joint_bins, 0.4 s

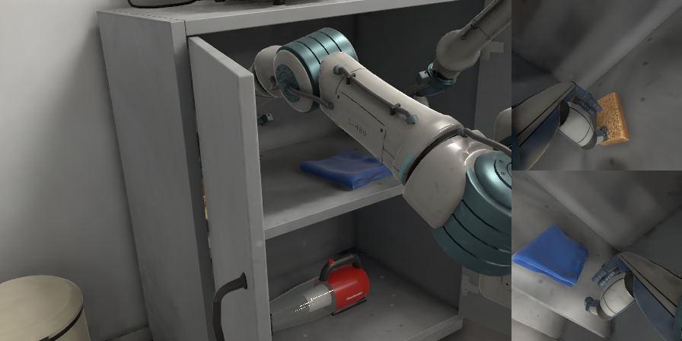R joints 161 14 -9 111 -25 -14 23, 566 -314 108, 0 1 -100, 98 -17 0, 30, tips 15 25 122, 21 70 123, 4 70 123, -12 70 120, -27 72 108. L joints 118 -1 16 54 -32 -29 36, 775 110 65, 12 6 -99, -99 7 -12, 30, tips 15 -25 122, 21 -70 123, 4 -70 122, -13 -70 119, -28 -72 108. Torso joints 376. Camera -177 673 492, 76 -54 -36, -60 -80 -7

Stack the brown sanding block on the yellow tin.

128 128 128 128 128 129 128 84 128 128 128 128 128 128 128 128 128 128 128 128 128 128 128 112 130 127 95 213 116 33 81 128 128 128 128 128 128 128 128 128 128 128 128 128 128 128 129
